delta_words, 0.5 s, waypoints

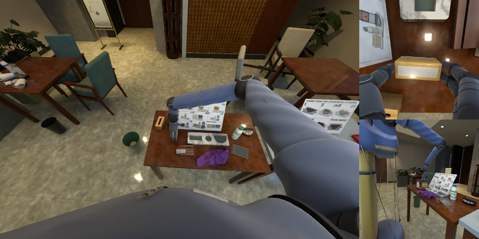R -47 924 530, 0 100 0, -11 0 -99, 109, tips 0 -69 177, 15 63 179, -15 62 178. Base. Camera 1742, 0 80 60, 100 0 0

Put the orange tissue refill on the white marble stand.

R right 1 up 17 tipaway 0 close 20t500531499i500475498m500478500 B500500500
